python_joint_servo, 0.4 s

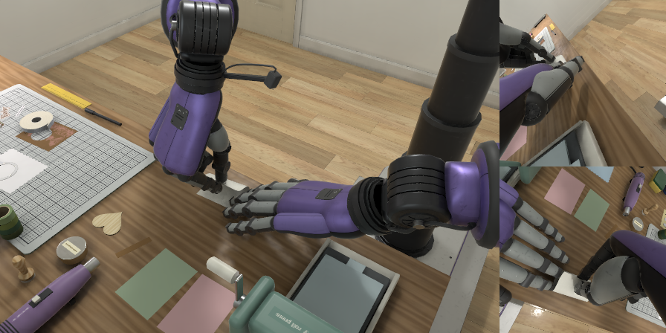R joints 27 40 -42 109 38 -97 52, 578 -341 812, -48 2 -88, 87 -15 -48, 0, tips 27 82 215, 31 106 224, 11 79 110, -18 75 98, -39 73 89. L joints 52 16 -86 83 73 -44 -36, 582 -110 725, 3 -4 -100, 7 100 -4, 52, tips 97 -182 130, 47 -251 170, 8 -269 178, -31 -254 170, -69 -212 153. Torso joints 606. Camera 1086 92 1438, -61 -43 -67, -58 82 1
right.servo_j([0.480, 0.699, -0.741, 1.901, 0.671, -1.685, 0.904])
right.gripper.move(0.000)
right.move_thumb(0.027, 0.082, 0.215)
right.move_index(0.031, 0.106, 0.224)
right.move_middle(0.011, 0.079, 0.110)
right.move_ring(-0.018, 0.075, 0.098)
right.move_little(-0.039, 0.073, 0.089)
left.servo_j([0.900, 0.279, -1.494, 1.440, 1.282, -0.765, -0.634])
left.gripper.move(0.052)
left.move_thumb(0.097, -0.182, 0.130)
left.move_index(0.047, -0.251, 0.170)
left.move_middle(0.008, -0.269, 0.178)
left.move_ring(-0.031, -0.254, 0.170)
left.move_little(-0.069, -0.212, 0.153)
torso.move(0.606)

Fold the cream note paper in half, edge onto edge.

right.move_thumb(0.028, 0.086, 0.213)
right.move_index(0.033, 0.110, 0.225)
right.move_middle(0.011, 0.078, 0.110)
right.move_little(-0.038, 0.072, 0.089)
left.servo_j([0.908, 0.269, -1.503, 1.433, 1.263, -0.783, -0.607])
left.gripper.move(0.050)
left.move_middle(0.008, -0.264, 0.183)
left.move_ring(-0.031, -0.253, 0.170)
left.move_little(-0.070, -0.215, 0.149)
